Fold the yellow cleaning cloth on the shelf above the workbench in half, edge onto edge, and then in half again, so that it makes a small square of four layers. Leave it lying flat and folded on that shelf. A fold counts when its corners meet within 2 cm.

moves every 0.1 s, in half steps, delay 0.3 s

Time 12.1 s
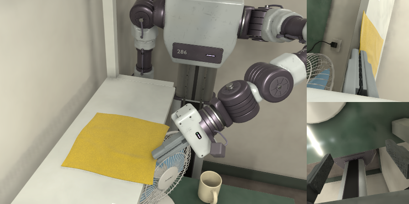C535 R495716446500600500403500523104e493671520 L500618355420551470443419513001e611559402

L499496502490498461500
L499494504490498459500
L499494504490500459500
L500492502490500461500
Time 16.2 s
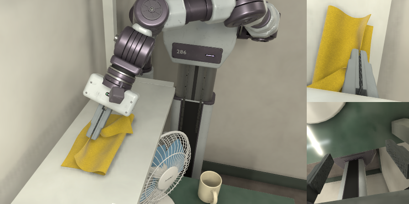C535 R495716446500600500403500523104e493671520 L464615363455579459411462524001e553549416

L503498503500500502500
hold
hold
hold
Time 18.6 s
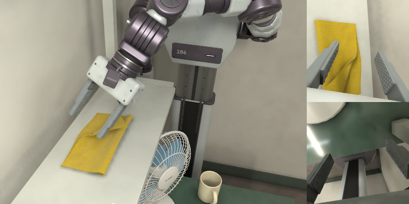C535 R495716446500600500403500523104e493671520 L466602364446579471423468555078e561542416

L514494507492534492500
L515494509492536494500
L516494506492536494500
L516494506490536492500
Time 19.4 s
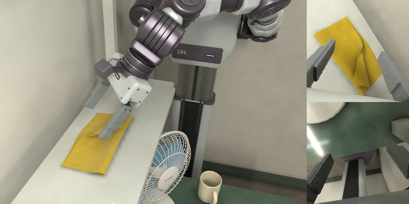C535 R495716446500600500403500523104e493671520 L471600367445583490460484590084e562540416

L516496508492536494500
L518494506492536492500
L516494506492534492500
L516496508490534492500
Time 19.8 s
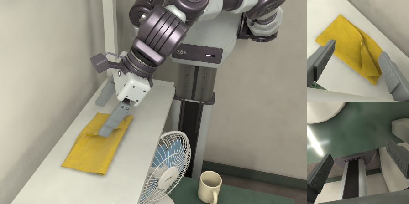C535 R495716446500600500403500523104e493671520 L474599368448586500488492599084e560540417

L518496508492534494500
L516496506495528495500
L511498503495518495500
L507498504497510497500
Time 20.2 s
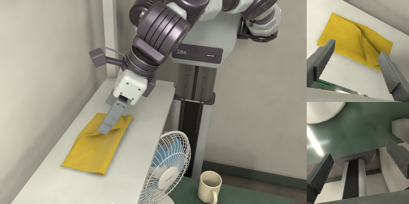C535 R495716446500600500403500523104e493671520 L477598369455589507513499599084e556541418

hold
hold
hold
L503510514500498502460
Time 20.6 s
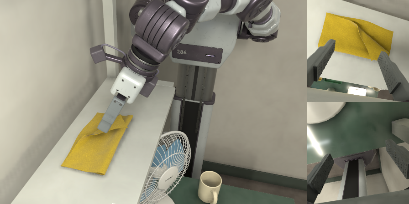C535 R495716446500600500403500523104e493671520 L478598369458590510522500597084e555542419

L504522526500500502460
L506532540500500500460
L505538546500500500460
L504542550500500500460
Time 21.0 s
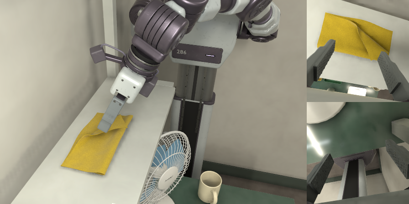C535 R495716446500600500403500523104e493671520 L478600371457590510522500598082e557540419

L506542548500500500460
L506532540500500500460
L505524528500500500460
L503522514500500500464
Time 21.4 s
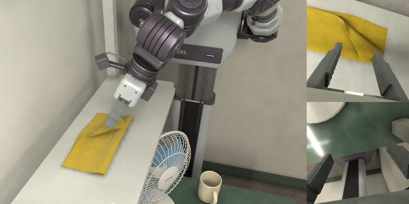C535 R495716446500600500403500523104e493671520 L478608380457590510522500598049e563537418

L503526505
L503526503
L502522501
L502516501
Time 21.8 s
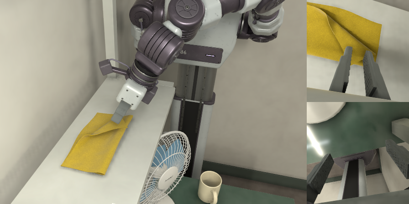C535 R495716446500600500403500523104e493671520 L479614384457590509522500598013e564537417

L503512503
L498506507
L492500510
L485498516
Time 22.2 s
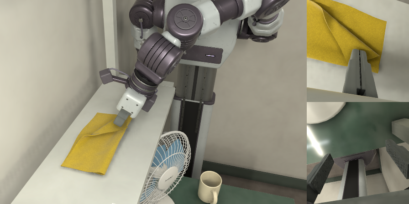C535 R495716446500600500403500523104e493671520 L479619384457590510522500598000e564539416

L481500521
L477498524
L475498525
L475498523
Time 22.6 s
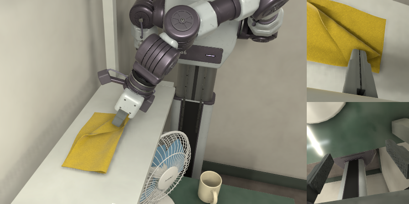C535 R495716446500600500403500523104e493671520 L476620387457590510522500598000e562539417

L477498522
L477496524
L477494524
L477494524
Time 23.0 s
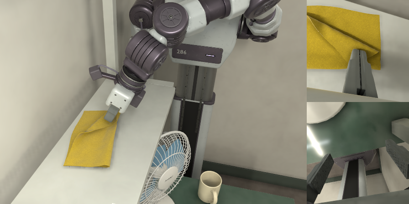C535 R495716446500600500403500523104e493671520 L470619391457590510522500598000e557540419

L477494522
L477494522
L479490522
L482480521
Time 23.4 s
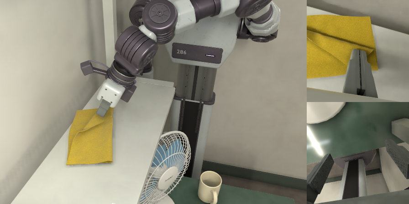C535 R495716446500600500403500523104e493671520 L465619395457590510522500598000e553540421

L487466515500500500531
L499452506
L509446496498500500540
L525454469499500502540
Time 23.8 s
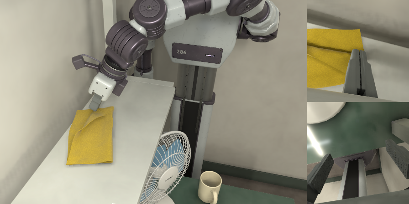C535 R495716446500600500403500523104e493671520 L460615399457590510522500598001e550539424

L540468443500500502540
L549474422502500500540
L554474417500500500540
L554472417500500500540
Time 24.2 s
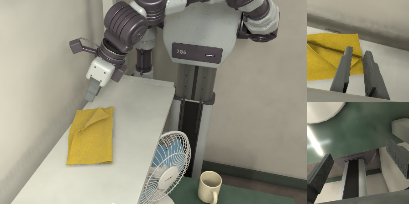C535 R495715446500600500403500523104e493671520 L462606395457590509522501598030e553536424

L553470421
L544476438
L531484457
L516492480
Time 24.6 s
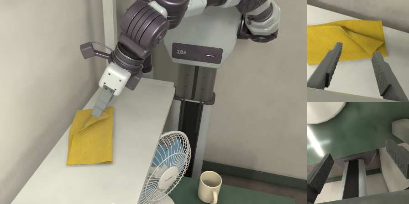C535 R495716446500600500403500523104e493671520 L473601377457590510522500598066e555539420

hold
hold
L505498503
L505498503498498500460
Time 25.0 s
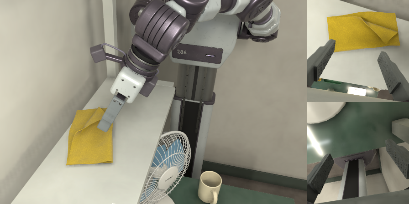C535 R495716446500600500403500523104e493671520 L478598369457590510522500597083e555542419

L501502504500490500460
L498506507500482500460
L494510510500474502460
L493510512502468501460
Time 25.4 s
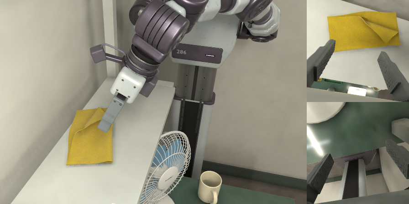C535 R495716446500600500403500523104e493671520 L478598369457590509521501598082e555541419

L493512514502464501460
L493512512502464500460
L493512512500464500460
L493512512500464502465
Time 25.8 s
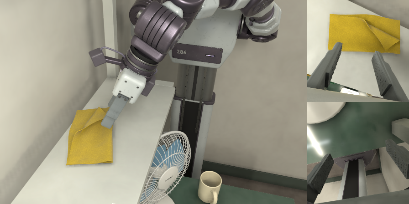C535 R495716446500600500403500523104e493671520 L476601370455590501501499600049e558538420

L493512512502464501500
L495512512502464501500
L493512512502464500500
L495512512500464500500
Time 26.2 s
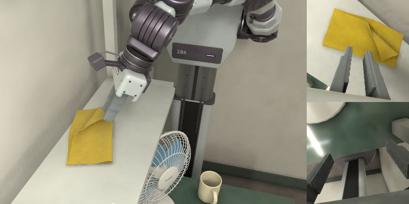C535 R495716446500600500403500523104e493671520 L474604373456589490474498597013e559536421

L493512512500464500500
L493512514502464501500
L495514512502464501500
L497514511502464501500
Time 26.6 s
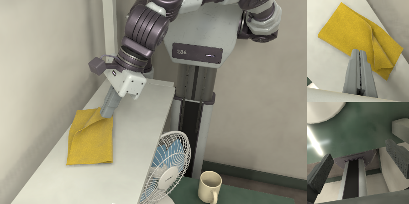C535 R495716446500600500403500523104e493671520 L472607374460589480449497586000e556536422

L497514513502466500500
L497512513500466500500
L497510513500468500500
L498512511500474500500
